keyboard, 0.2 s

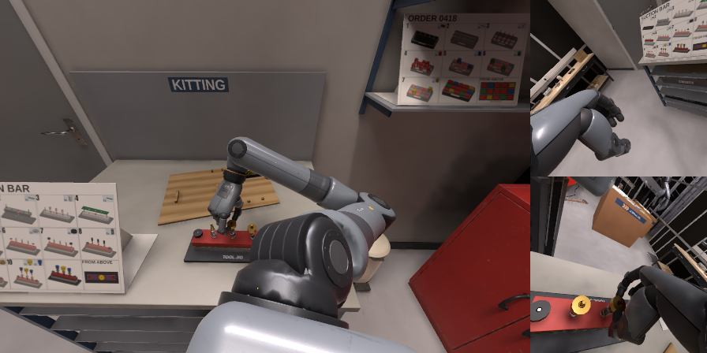R -103 453 369, 0 100 0, -52 0 -86, 12, tips 17 26 108, 26 64 109, 6 45 64, -13 42 57. L -456 286 -292, 0 100 0, 87 0 -49, 32, tips 17 -22 124, 26 -71 124, 6 -71 124, -13 -40 67. Base. Head -77 36. Camera 1414, 0 59 80, 100 0 0

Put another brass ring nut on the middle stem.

R> f8 x12 L> x1
